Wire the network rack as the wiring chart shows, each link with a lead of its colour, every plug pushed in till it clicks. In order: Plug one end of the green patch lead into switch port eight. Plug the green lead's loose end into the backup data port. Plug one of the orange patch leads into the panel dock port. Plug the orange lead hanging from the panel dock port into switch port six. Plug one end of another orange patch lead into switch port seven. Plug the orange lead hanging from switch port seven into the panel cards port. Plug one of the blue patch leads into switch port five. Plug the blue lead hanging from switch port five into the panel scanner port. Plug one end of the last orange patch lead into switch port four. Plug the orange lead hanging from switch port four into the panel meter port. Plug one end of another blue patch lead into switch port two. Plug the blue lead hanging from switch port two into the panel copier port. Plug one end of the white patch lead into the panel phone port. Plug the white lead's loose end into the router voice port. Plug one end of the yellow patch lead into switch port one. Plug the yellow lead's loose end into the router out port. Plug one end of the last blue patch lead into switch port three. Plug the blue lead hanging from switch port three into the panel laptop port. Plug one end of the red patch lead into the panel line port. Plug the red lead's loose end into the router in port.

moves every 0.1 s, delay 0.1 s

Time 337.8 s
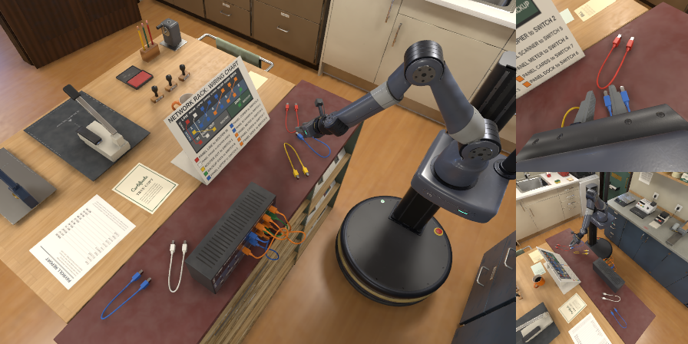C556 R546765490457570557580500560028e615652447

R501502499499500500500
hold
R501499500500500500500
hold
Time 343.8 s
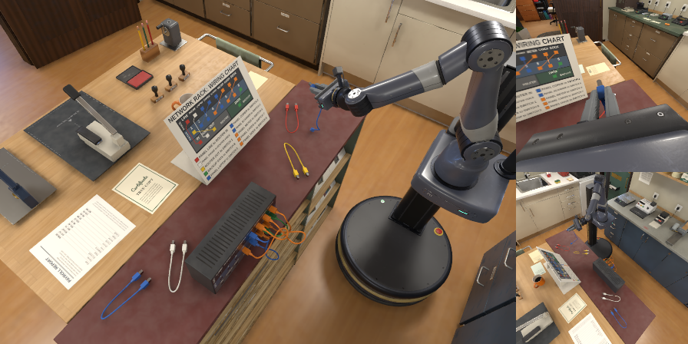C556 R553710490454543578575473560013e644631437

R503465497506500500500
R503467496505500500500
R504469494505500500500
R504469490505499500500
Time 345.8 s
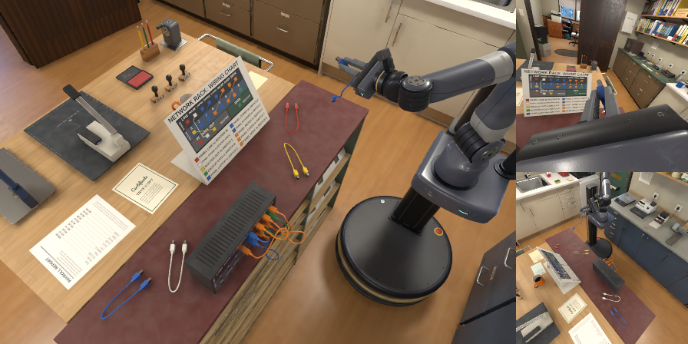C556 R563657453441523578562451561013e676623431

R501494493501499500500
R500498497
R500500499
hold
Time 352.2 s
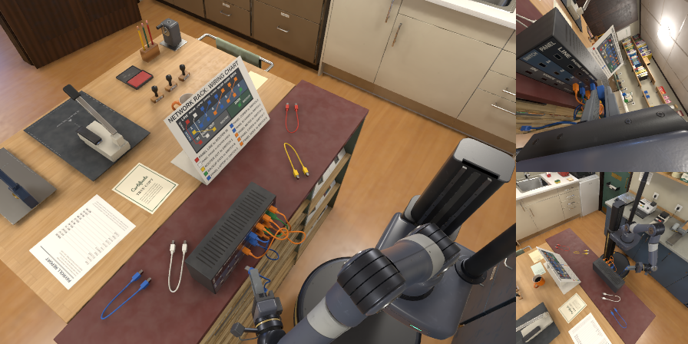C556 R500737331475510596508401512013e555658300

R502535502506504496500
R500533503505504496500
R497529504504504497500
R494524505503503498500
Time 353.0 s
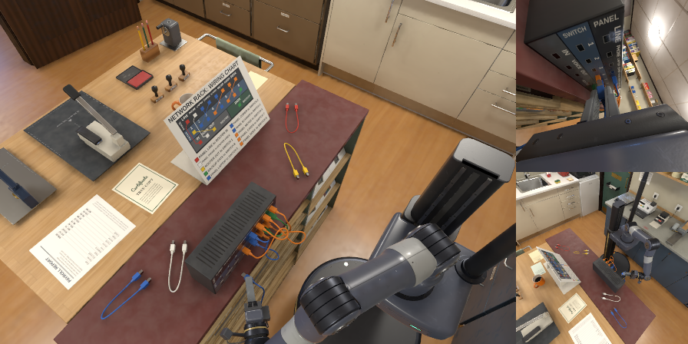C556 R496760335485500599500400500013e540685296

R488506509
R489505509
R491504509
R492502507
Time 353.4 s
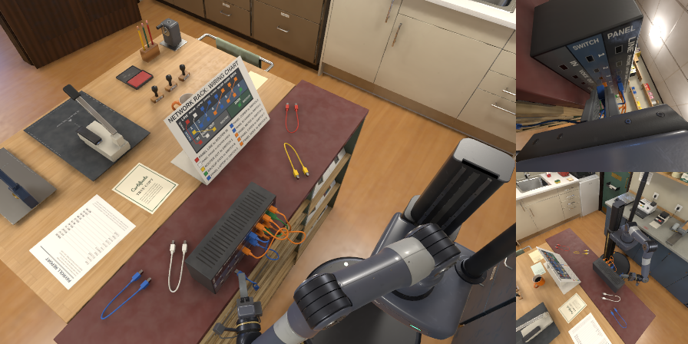C556 R490763339485501599500400501013e537689299

R494500506
R496499504
R498499502
hold
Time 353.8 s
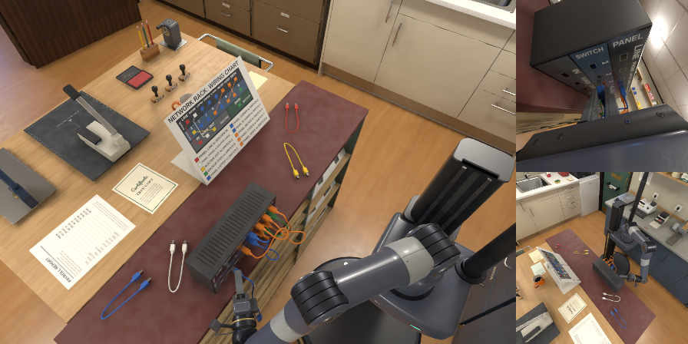C556 R488763341485501599500400501013e536690301

hold
hold
hold
hold
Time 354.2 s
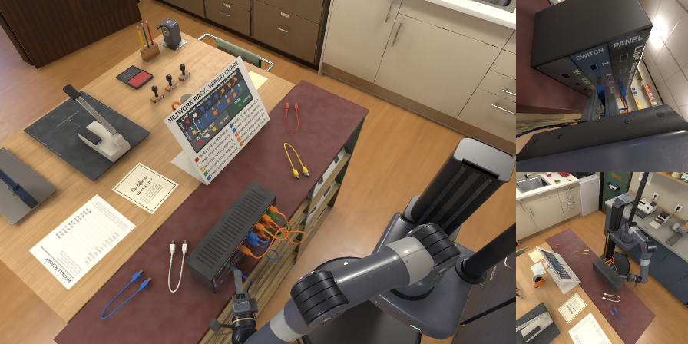C556 R488763341485501599500400501013e536690301

hold
hold
hold
hold
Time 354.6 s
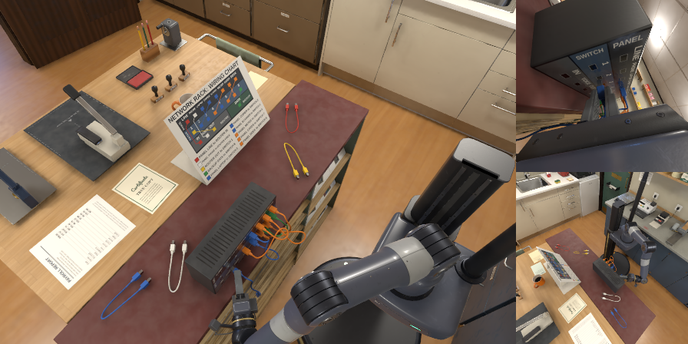C556 R488763341485501599500400501013e536690301

hold
hold
hold
hold
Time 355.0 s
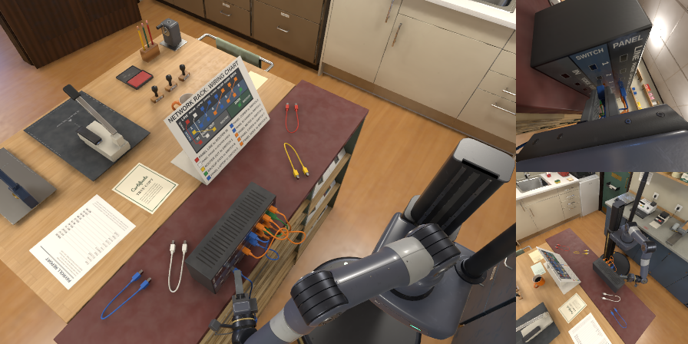C556 R488763341485501599500400501013e536690301

hold
hold
hold
hold
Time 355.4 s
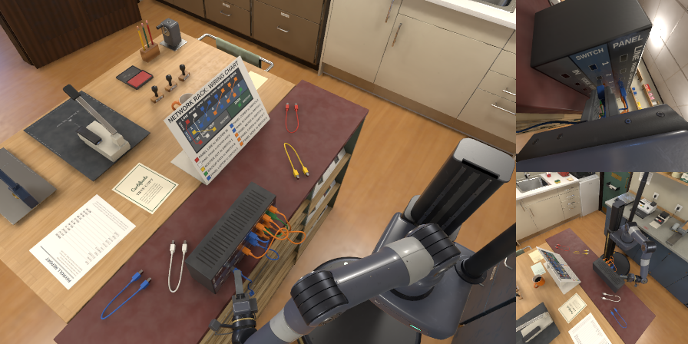C556 R488763341485501599500400501013e536690301

hold
hold
hold
hold
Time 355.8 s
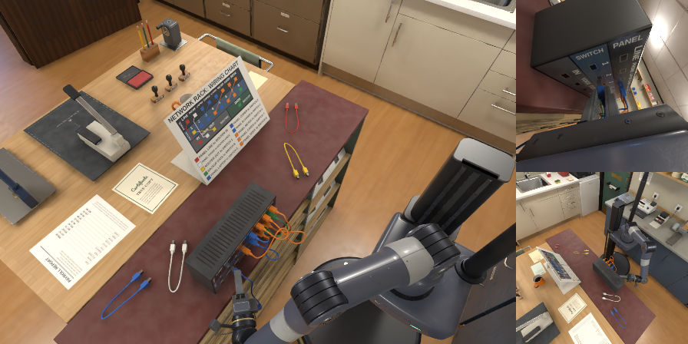C556 R488763341485501599500400501013e536690301

hold
hold
hold
hold
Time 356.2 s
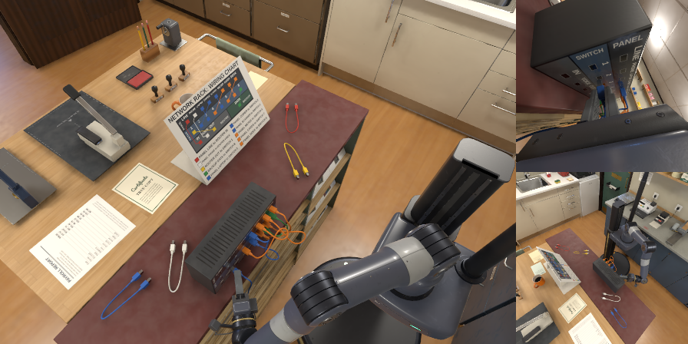C556 R488763341485501599500400501013e536690301

hold
hold
hold
hold
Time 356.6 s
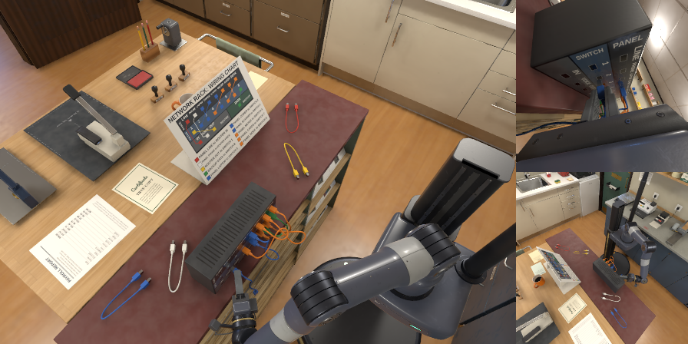C556 R488763341485501599500400501013e536690301

hold
hold
hold
hold
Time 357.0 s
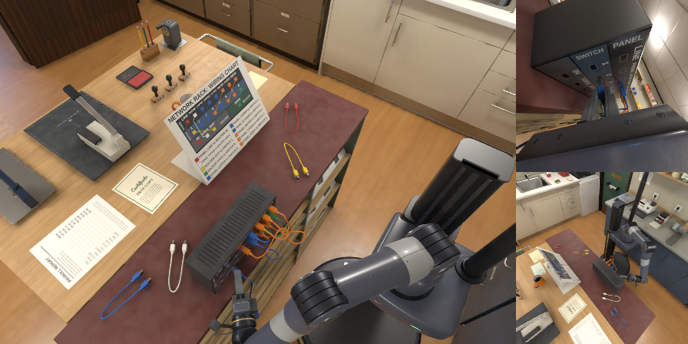C556 R488763341485501599500400501013e536690301

hold
hold
hold
hold
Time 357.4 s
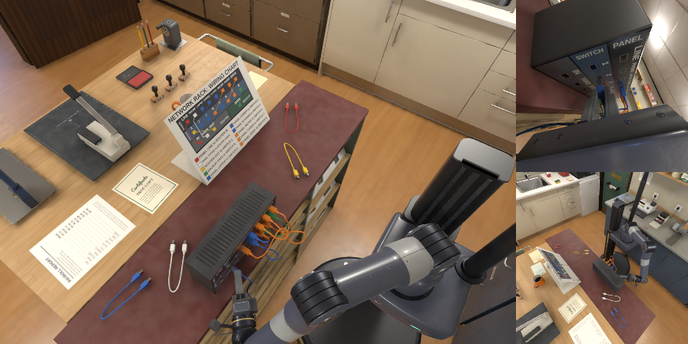C556 R488763341485501599500400501013e536690301

hold
hold
hold
hold
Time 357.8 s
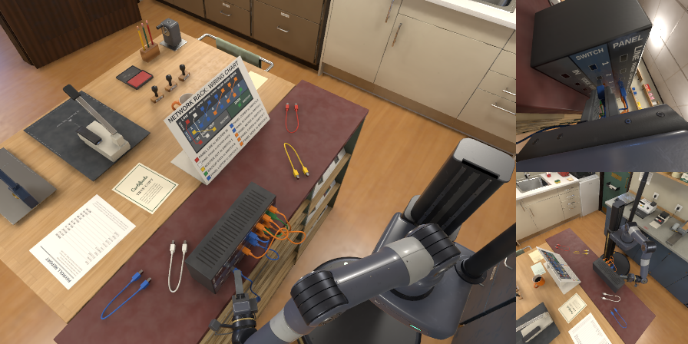C556 R488763341485501599500400501013e536690301

hold
hold
hold
hold
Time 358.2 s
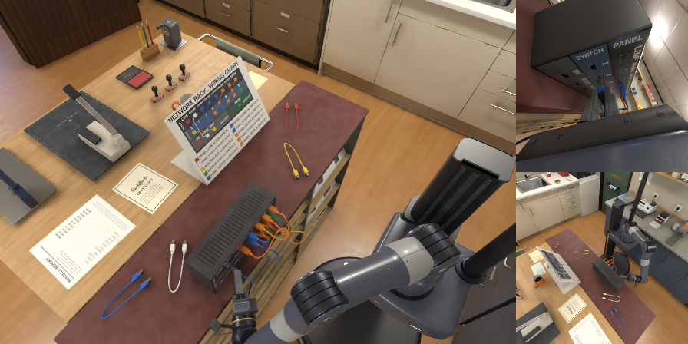C556 R488763341485501599500400501013e536690301

hold
hold
hold
hold
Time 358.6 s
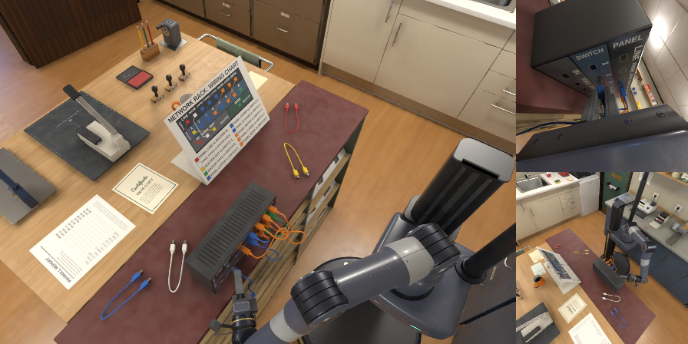C556 R488763341485501599500400501013e536690301

hold
hold
hold
hold
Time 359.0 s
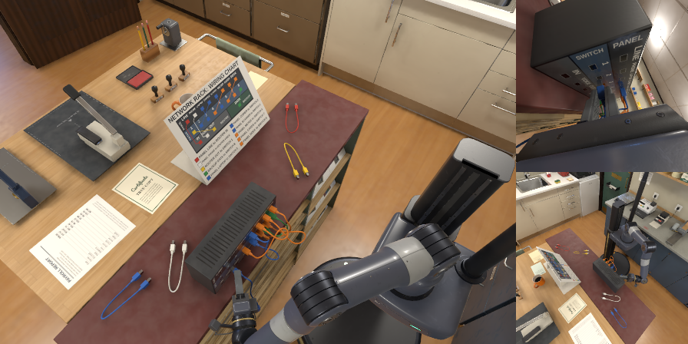C556 R488763341485501599500400501013e536690301

hold
hold
hold
hold
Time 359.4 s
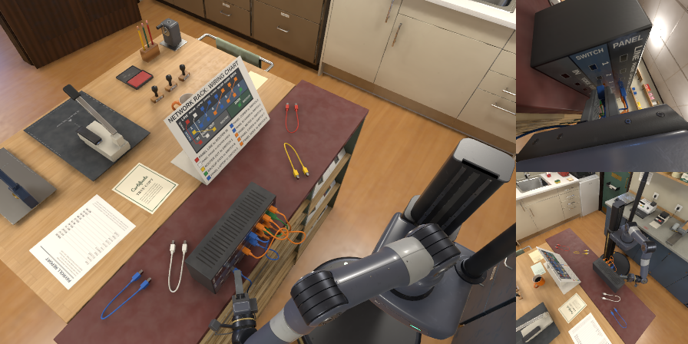C556 R488763341485501599500400501013e536690301

hold
hold
hold
hold
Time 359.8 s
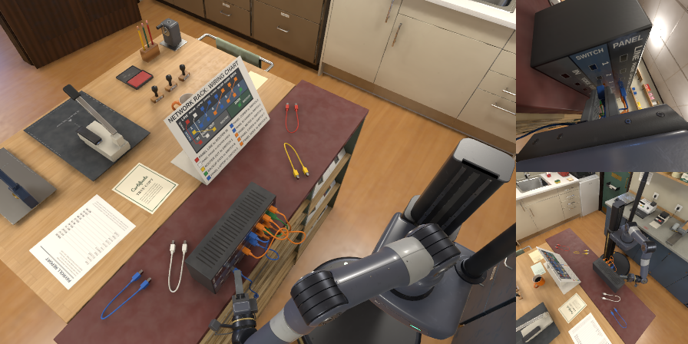C556 R488763341485501599500400501013e536690301

hold
hold
hold
hold
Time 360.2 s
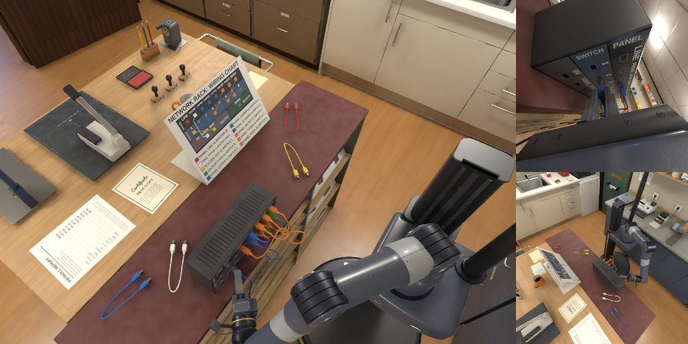C556 R488763341485501599500400501013e536690301

hold
hold
hold
hold
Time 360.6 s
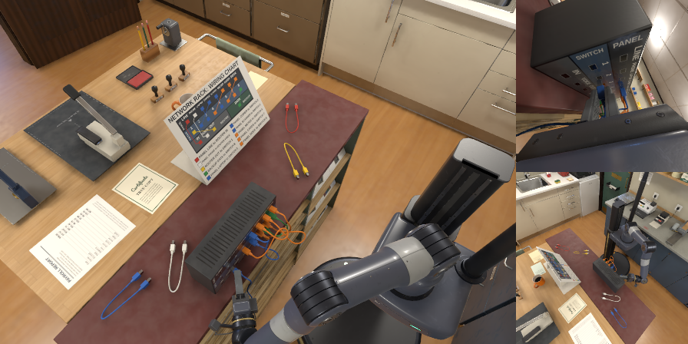C556 R488763341485501599500400501013e536690301

hold
hold
hold
hold
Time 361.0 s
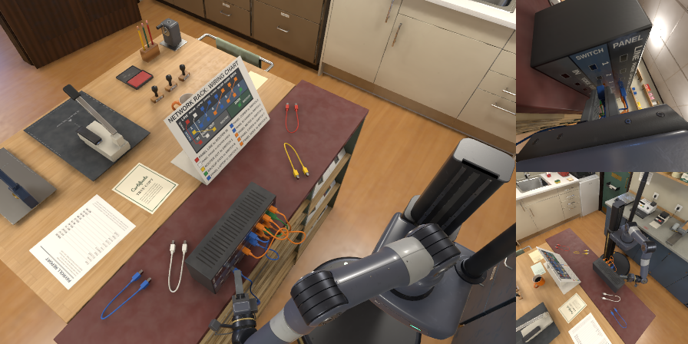C556 R488763341485501599500400501013e536690301

hold
hold
hold
hold
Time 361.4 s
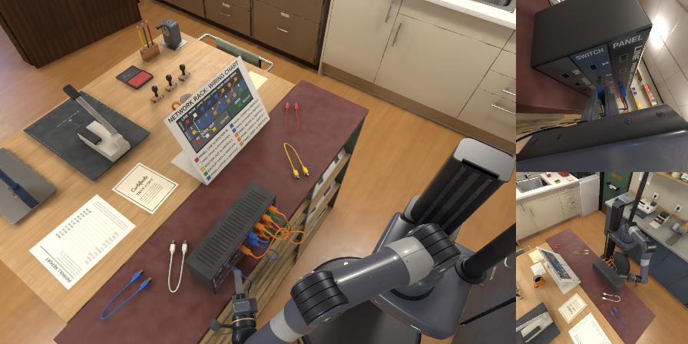C556 R488763341485501599500400501013e536690301

hold
hold
hold
hold
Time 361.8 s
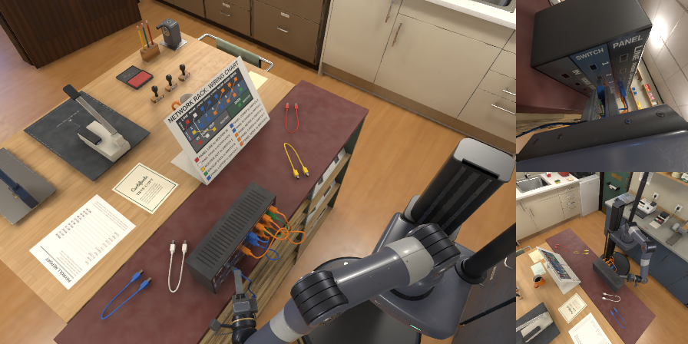C556 R488763341485501599500400501013e536690301

hold
hold
hold
hold
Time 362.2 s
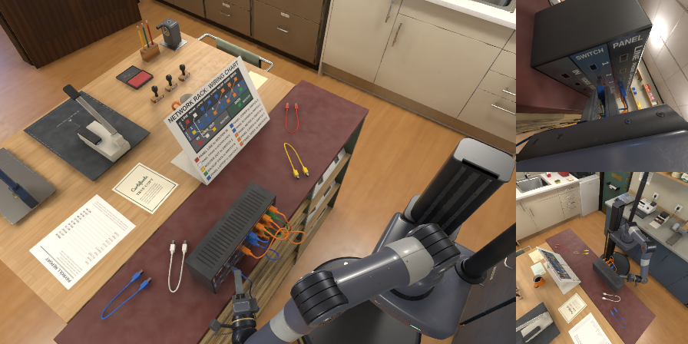C556 R488763341485501599500400501013e536690301

hold
hold
hold
hold
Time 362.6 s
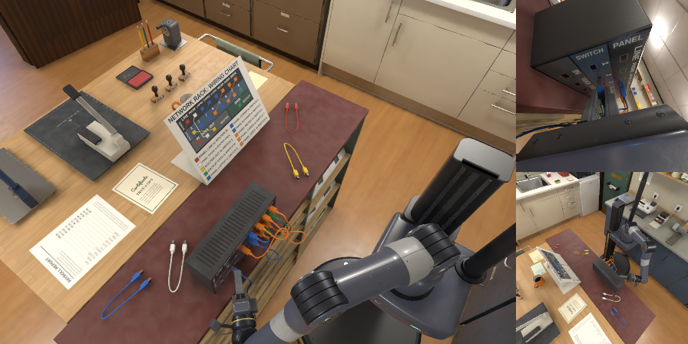C556 R488763341485501599500400501013e536690301

hold
hold
hold
hold
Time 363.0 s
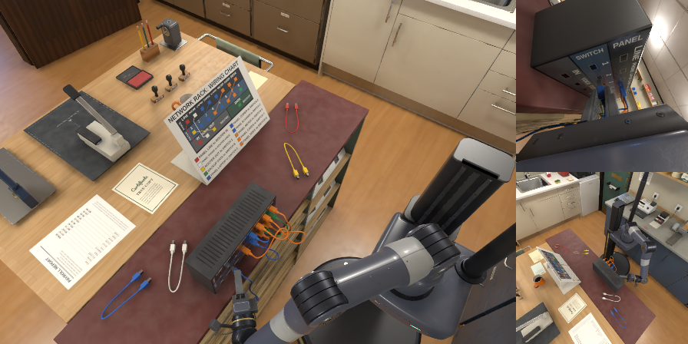C556 R488763341485501599500400501013e536690301

hold
hold
hold
hold
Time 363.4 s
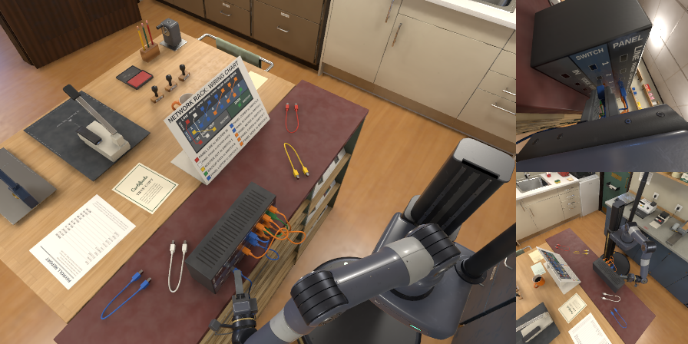C556 R488763341485501599500400501013e536690301

hold
hold
hold
hold
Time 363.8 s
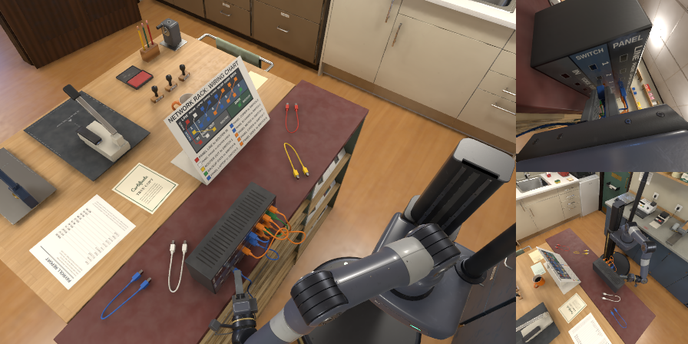C556 R488763341485501599500400501013e536690301

hold
hold
hold
hold
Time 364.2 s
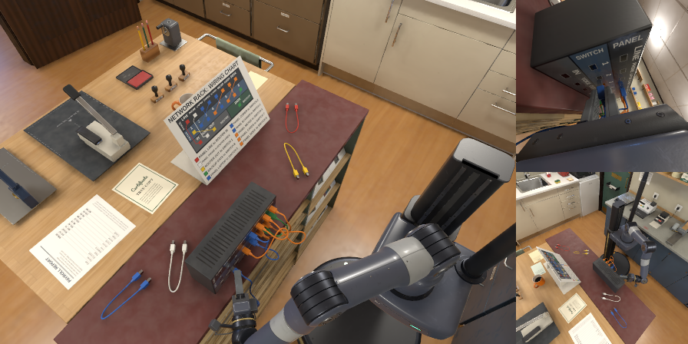C556 R488763341485501599500400501013e536690301

hold
hold
hold
hold
